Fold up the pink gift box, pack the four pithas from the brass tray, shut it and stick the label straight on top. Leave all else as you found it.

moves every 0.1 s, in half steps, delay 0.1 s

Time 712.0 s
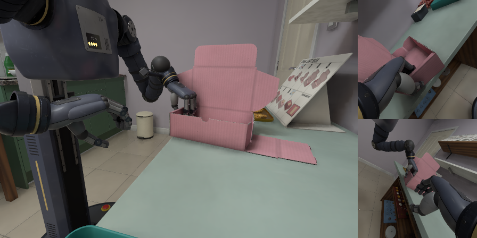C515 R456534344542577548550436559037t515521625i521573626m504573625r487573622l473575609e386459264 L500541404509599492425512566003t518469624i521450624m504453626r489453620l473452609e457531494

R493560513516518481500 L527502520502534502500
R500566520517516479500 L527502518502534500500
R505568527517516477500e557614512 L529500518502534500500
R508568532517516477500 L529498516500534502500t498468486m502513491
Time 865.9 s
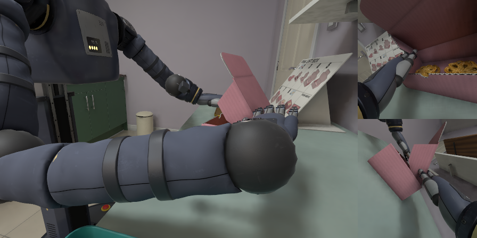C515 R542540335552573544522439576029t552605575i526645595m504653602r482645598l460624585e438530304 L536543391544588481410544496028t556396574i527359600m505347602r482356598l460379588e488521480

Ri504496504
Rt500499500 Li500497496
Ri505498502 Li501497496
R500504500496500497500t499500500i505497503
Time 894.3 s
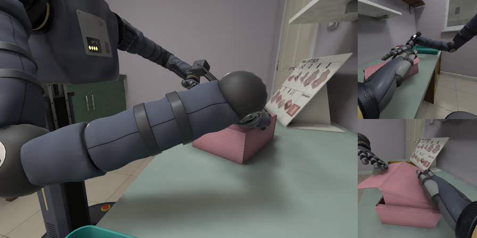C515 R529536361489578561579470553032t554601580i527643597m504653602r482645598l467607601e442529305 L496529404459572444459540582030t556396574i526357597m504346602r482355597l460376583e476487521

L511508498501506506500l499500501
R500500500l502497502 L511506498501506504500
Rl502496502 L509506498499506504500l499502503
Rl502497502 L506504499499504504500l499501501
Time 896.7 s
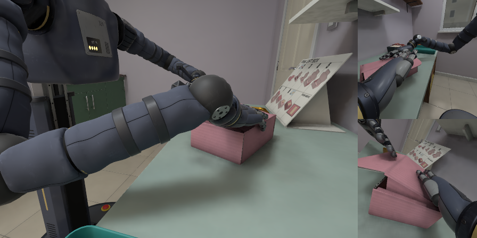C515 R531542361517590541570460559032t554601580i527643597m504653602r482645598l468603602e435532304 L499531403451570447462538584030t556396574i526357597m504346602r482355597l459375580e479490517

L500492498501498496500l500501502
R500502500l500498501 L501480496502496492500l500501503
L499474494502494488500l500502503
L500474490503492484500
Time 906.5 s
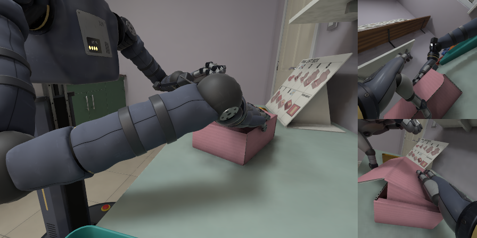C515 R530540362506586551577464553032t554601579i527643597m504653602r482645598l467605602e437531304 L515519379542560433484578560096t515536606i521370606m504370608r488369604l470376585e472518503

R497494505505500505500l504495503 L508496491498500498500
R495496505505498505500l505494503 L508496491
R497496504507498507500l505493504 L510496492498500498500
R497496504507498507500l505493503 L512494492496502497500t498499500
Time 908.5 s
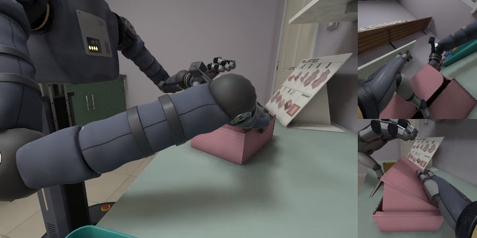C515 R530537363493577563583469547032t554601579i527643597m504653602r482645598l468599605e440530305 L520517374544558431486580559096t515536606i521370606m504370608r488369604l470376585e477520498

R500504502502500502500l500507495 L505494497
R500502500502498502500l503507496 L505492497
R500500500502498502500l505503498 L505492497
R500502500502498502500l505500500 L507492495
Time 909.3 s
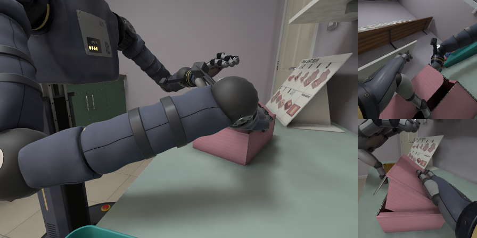C515 R530537363491575565584471546031t555602579i527643597m504653602r482645598l468606601e440530306 L522514372544558431486580559096t516537606i521370606m504370608r488369604l470376585e480518496

L507496493t497498501
L507496493
L507498493
L505498495
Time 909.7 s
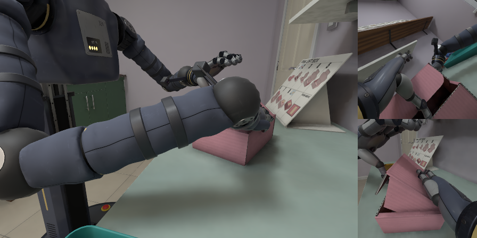C515 R530537363491575566584471546031t555602578i527643597m504653602r482645598l469605601e441530306 L523513371543558431486580559096t516537606i521370606m504370608r488369604l470376585e482518495

L505498497
hold
hold
L503498496t497498501
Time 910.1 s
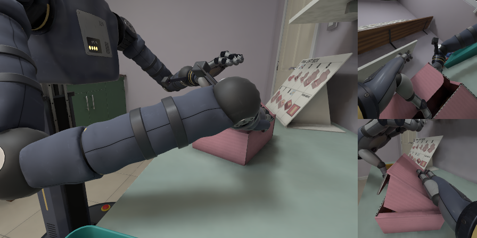C515 R530537363491575566584471546031t555602577i527643597m504653602r482645598l469605602e441530306 L524513371543558431486580559096t516537606i521370606m504370608r488369604l470376585e482518495

R495506503496496499500 L505498495502500500500t497498501
L507500495505500503500t497497502
R496506501495496497500 L507502495505500505500
R496506501495494497500 L507502493505502505500
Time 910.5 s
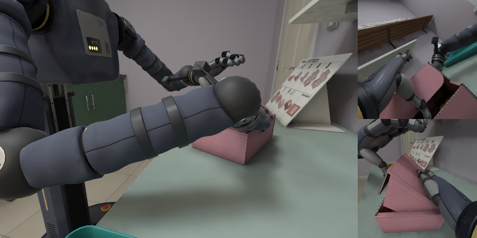C515 R530536363490575565584470546030t555603577i527643597m504653602r482645598l469605602e441530306 L524514370543560433484578560096t515537605i521370606m504370608r488369604l470376585e484516494

R496506501495494497500 L507502493505502503500e527472497
R498506502495496497500 L507502493505500503500
R497506504493496494500t500498503 L505500495505500505500
R497506504493498494500l501500500 L505500495505502505500
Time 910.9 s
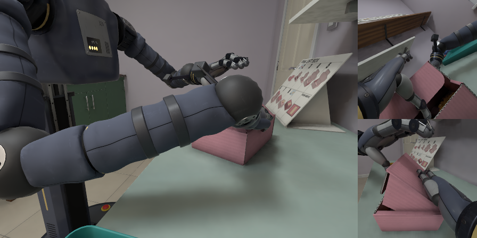C515 R530537362491577564582470549030t555603577i527643597m504653602r482645598l470604602e441530305 L526515369541564435481575563096t515537606i521370606m504370608r488369604l470376585e488512494

R498506502493498494500 L505500495505502503500
R498508502493498494500 L505500495505500503500
R498508502493498494500 L505502497504500503500
R498506502495498495500 L505500497502500502500
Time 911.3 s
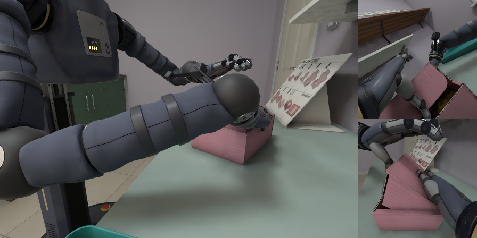C515 R530537362493579561580468550031t554602578i527643597m504653602r482645598l470604602e441530305 L526515368538568438479572566096t514537606i521370606m504370608r488369604l470376585e491509493

L503500496t499497502
R498504500
Lt500497502
Rl501499500 Lt500497503
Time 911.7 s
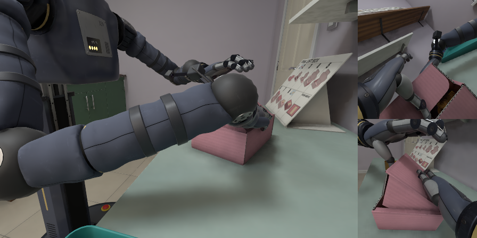C515 R530538362495580560580467551031t554603578i527643597m504653602r482645598l470604602e441530305 L527515368537569438477571566096t514536606i521370606m504370608r488369604l470376585e492508493

Rl501498501
Rl502497502
R496506501496498497500
R496506501495498495500
R496508501493498494500
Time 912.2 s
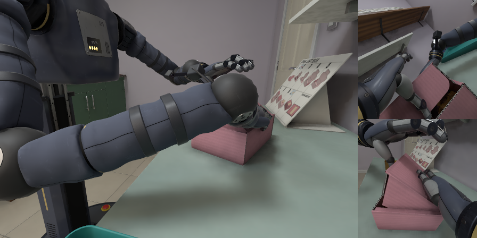C515 R530538362495581559579467551031t554602578i527643597m504653602r482645598l470602603e441530305 L527515368537569438477571566096t515536606i521370606m504370608r488369604l470376585e492508493

R498508502491498492500
R498510500492498490500 L500496500
R496510499492498490500
R496510499489498492500
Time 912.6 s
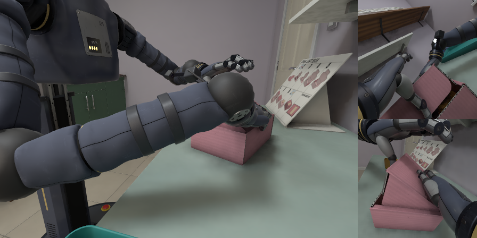C515 R531538362500583556577464553031t554603578i527643597m504653602r482645598l470601604e440530305 L526515368537569438477571566096t516536607i521370606m504370608r488369604l470376585e492508493

R498510500489496492500
R498510500492498490500
R498510502491498492500
R498512502491498494500 L500498500t497497501
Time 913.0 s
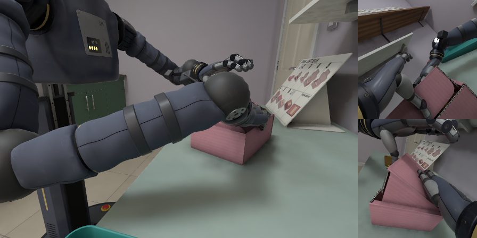C515 R531539361505585552574462555030t553603577i527643597m504653602r482645598l471600604e439530304 L526515368537569438477571566096t516536607i521370606m504370608r488369604l470376585e492508493

hold
Rl500501499
R498510502496498499500t503497503
hold
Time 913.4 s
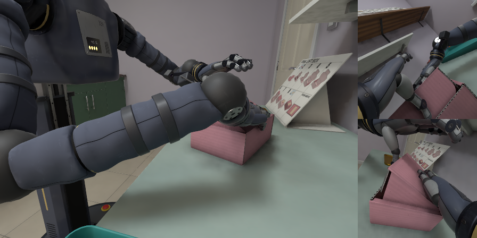C515 R531539361507586550573461556029t552604577i527643597m504653602r482645598l471599605e438530304 L526515368537569438477571566096t516537605i521370606m504370608r488369604l470376585e491508493

Lt497496503
hold
R498510502495498497500 L502500498
R498510502493498494500 L502502498t496496503
R498512500489498494500 L502502498
R498514498487498491500 L502502500
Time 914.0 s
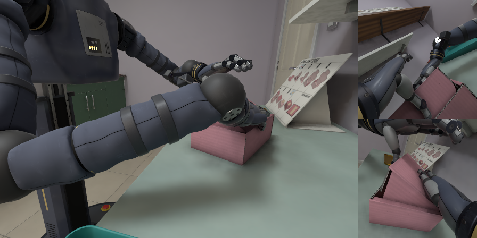C515 R531540361509587549572460557029t552604577i527643597m504653602r482645598l470598605e438531304 L526515368537569438477571566096t515537606i521370606m504370608r488369604l470376585e491509493

R498514498488498489500 L500502502
R498516498488498489500l501500500 L500502502
R501516496487498491500 L497498505
R501514496489498492500 L494492507
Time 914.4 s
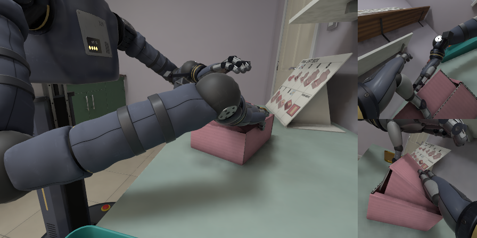C515 R532541361515589544569459560029t552604576i527643597m504653602r482645598l471598605e437531304 L525516369537569438477571566096t515536606i521370606m504370608r488369604l470376585e490509494

R501510496491498492500 L494484507
R499508496493498493500 L494476507502502500500t499499501
R500506498493498493500 L495474505t502502499
R500504498 L495478503t503503498
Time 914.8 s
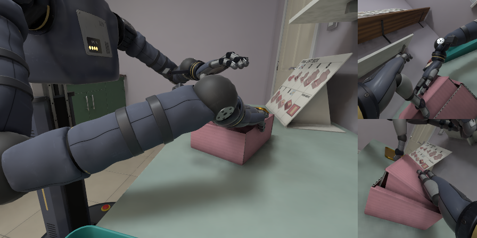C515 R532542360519590540566458562031t553603578i527643597m504653602r482645598l471597606e436531303 L524513371537569438478571567096t512533608i521370606m504370608r488369604l470376585e491507496

R500504498496500497500 L495484503
R500504498496500497500 L498488502
hold
L500498500
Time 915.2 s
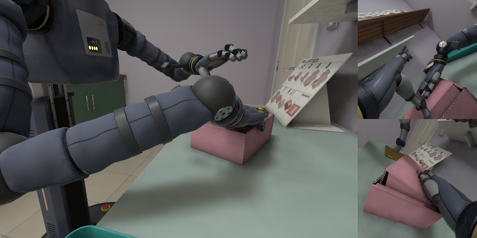C515 R532542360521590538565458563031t554602578i527643597m504653602r482645598l471597606e436531303 L523509371537570438478571567096t515536607i521370606m504370608r488369604l470376585e492504496

hold
hold
L502498498
L509498496
L514498493
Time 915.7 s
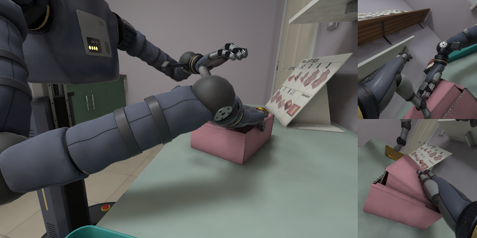C515 R532542360521590538565458563031t554602578i527643597m504653602r482645598l471597606e436531303 L524509371537570438478571567096t515536607i521370606m504370608r488369604l470376585e493504496

L518498491
L518500493
L518502493
L516502493
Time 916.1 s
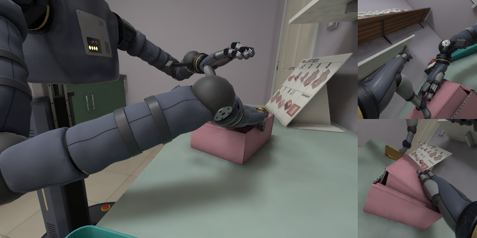C515 R533542360521590538565458563031t554602578i527643597m504653602r482645598l471597606e436531303 L527508370537570438478571567096t515536607i521370606m504370608r488369604l470376585e494503495

L514504491
L512510492
L509514496
L504516499
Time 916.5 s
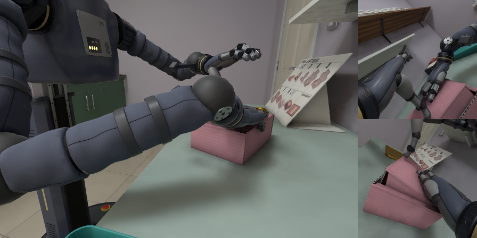C515 R532542360521590538565458563031t554602578i527643597m504653602r482645598l471597606e436531303 L530510368537570438478571567096t515536607i521370606m504370608r488369604l470376585e496503493

L504516499
L504516501
Rt501498502 L502516500
L502514502t500500499
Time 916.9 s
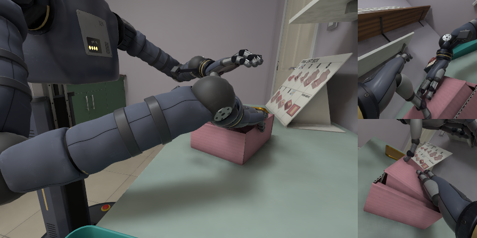C515 R532543360521590537565458564032t554601579i527643597m504653602r482645598l471597606e435531303 L531513368537570438478571567096t515536607i521370606m504370608r488369604l470376585e495505492

L502510502
hold
L500502500
Lt499501499
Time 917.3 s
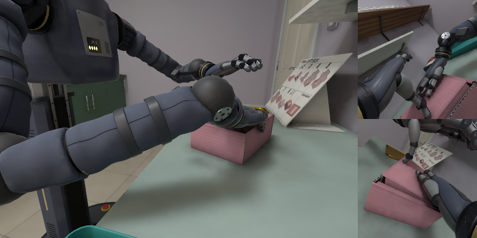C515 R532543359521590537565458564033t555600581i527643597m504653602r482645598l471597606e435531303 L531515368537570439478571567096t516536606i521370606m504370608r488369604l470376585e494506492

hold
R500496498 Lt499502499
R502484492 L500502500
R501468484498498500500 L500506500
R497458473495496497500 L502508500
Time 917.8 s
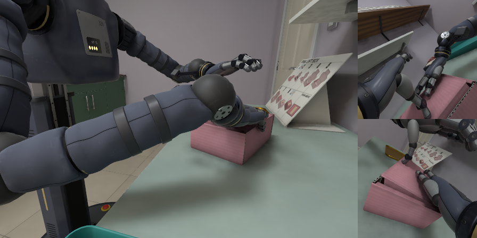C515 R532542359522590537565458564033t555600581i527643597m504653602r482645598l471597606e436531303 L531515368537570439478571567096t515536606i521370606m504370608r488369604l470376585e494506492

R491454463489492494500 L502510500
R486464460483486492500 L500510500
R486476458478482489500 L500508500t499501500
R488484461474480488500 L502510500t499501500
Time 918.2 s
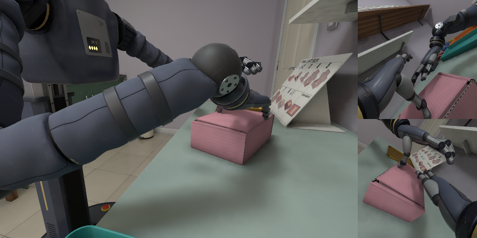C515 R531533351523592531559461571033t555600581i527643597m504653602r482645598l471597606e437525296 L531517368537570439478571567096t515536606i521370606m504370608r488369604l470376585e493507492

R490486461474480488500 L504512501t498501500
R492490462476480489500
R492494460474482488500 L504514499t499501499
R494494460473482490500 Lt500501498
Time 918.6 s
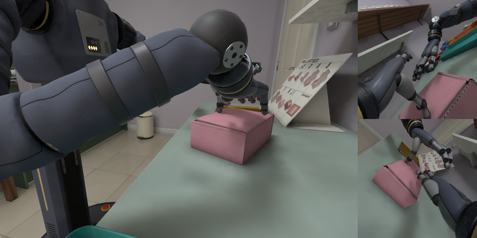C515 R528530342528594517544472585033t555600581i527643597m504653602r482645598l471597606e437520290 L531517368537571439478570568096t514536607i521370606m504370608r488369604l470376585e494506492

R494494460475480491500
R496494460476480489500 L504512501t499501498
R498494459474480488500 Lt500502498
R498496459474480488500
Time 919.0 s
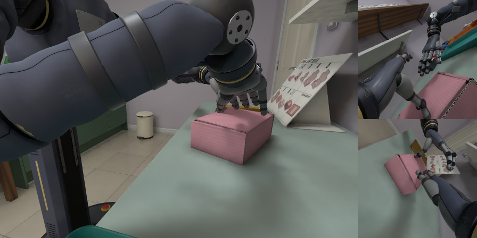C515 R526528333535594503529487595033t555600581i527643597m504653602r482645598l471597606e437515285 L531517368537571440477570568096t514536606i521370606m504370608r488369604l470376585e494506492

R501498457474482488500 Lt501503498
R500498459474482488500
R503498458474480488500 Lt502503497
R502496460476480489500
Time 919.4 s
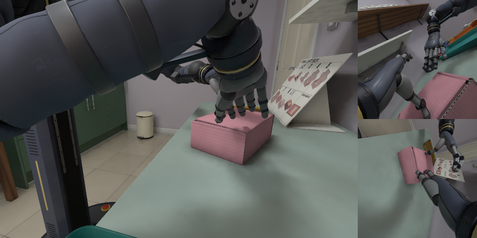C515 R526527323544589490514504599033t555600581i527643597m504653602r482645598l471597606e436510281 L531517368537571440478570568096t514536606i521370606m504370608r488369604l470376585e494506492

R502496460475482491500 Lt502504497
R506496460474482488500
R508496459474480488500
R507496458474480488500 Lt502504496
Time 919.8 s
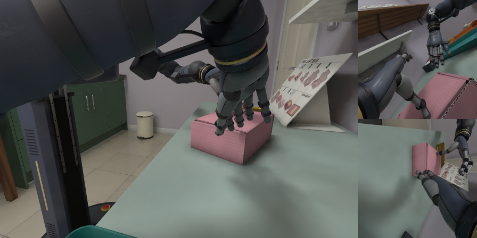C515 R527526313553582480501523597033t555600581i527643597m504653602r482645598l471597606e435506278 L531517368537571439478570568096t514536606i521370606m504370608r488369604l470376585e494506492

R507496458474482488500
R508494461474482488500 Lt502505496
R510494459474480488500 Lt503505496
R512496460476480489500
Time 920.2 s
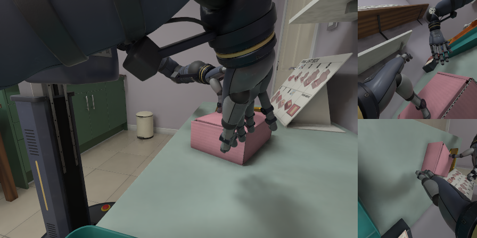C515 R529524304564572473490542590033t555600581i527643597m504653602r482645598l471597606e433503275 L531517368537571439478570568096t514536605i521370606m504370608r488369604l470376585e494506492

R512496462476480489500
R512494462474482488500
R514492462474482488500 Lt502505496
R515492464474480488500
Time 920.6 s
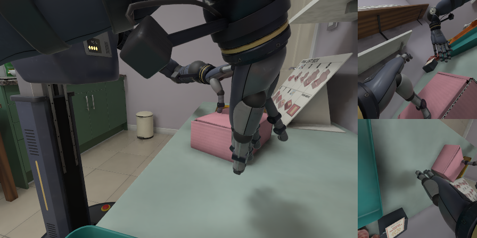C515 R531523295574561471481560578033t555600581i527643597m504653602r482645598l471597606e431500273 L531517368537571439478570568096t515537605i521370606m504370608r488369604l470376585e494506492

R515492466474480488500
R516494473474482488500
R519496479476482489500
R520498482476480489500
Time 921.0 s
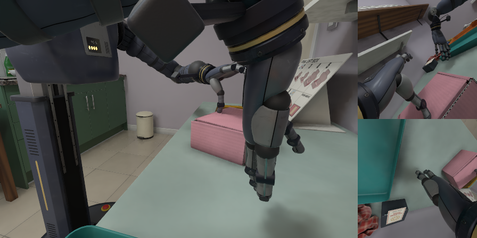C515 R535521288583548471477576561033t555600581i527643597m504653602r482645598l471597606e430498272 L531517368537571439478570568096t515537605i521370606m504370608r488369604l470376585e494506492

R520498484474480488500
R517496485474480488500
R519494488474480488500 Lt502505495
R518496490474482488500
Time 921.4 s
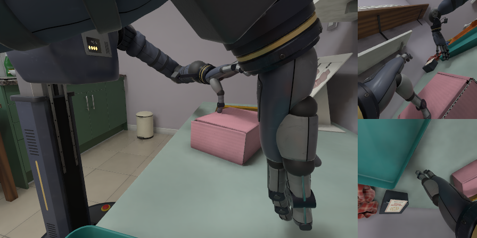C515 R539519284590536476476588542033t555600581i527643597m504653602r482645598l471597606e429497271 L531517368537571439478570568096t515537605i521370606m504370608r488369604l470376585e494506492

R518496491476482489500
R518494493476480489500 Lt502506495
R517494495474480488500
R517494497478482489500
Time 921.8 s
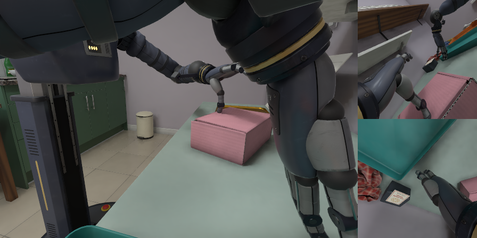C515 R543518282596524484479596520033t555600581i527643597m504653602r482645598l471597606e429496271 L531517368537570439478570568096t515537605i521370606m504370608r488369604l470376585e494506492

R515494499482486490500
R511496498485490493500
R506498499489492496500
R504498499
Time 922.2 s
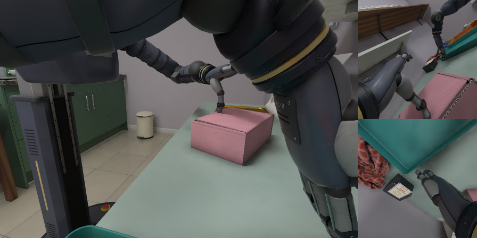C515 R546516282599515492485599504033t555600581i527643597m504653602r482645598l471597606e428496270 L531517368537570439478570568096t515537605i521370606m504370608r488369604l470376585e494506492

hold
R502500500500500500500
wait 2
Rt509492505i499496505m500498502
Rt518470519i497488513m500487511r501494506
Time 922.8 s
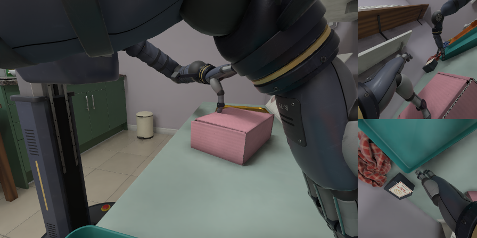C515 R546516282599514494486599501033t555600581i527643597m504653602r482645598l472597606e428496270 L531517368537570439478570568096t515537605i521370606m504370608r488369604l470376585e494506492

Rt508438536i496474522m500471519r503482515l500503498
Rt474413540i495468522m500465517r504477518l500506497
Rt450419526m499472512r504472516l500507497
Rt452445507i498486506m499481505l500507497
